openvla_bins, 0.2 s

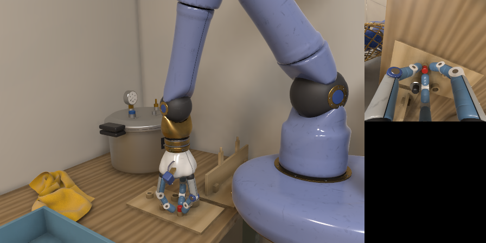R -6 209 708, 3 97 24, -74 -14 66, 20, tips 0 -17 147, 16 9 147, -16 9 146. Base. Camera 413, -3 -97 -25

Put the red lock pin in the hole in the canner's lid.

128 128 128 128 128 128 20 128 131 128 126 126 128 130 127 128 128 128 128
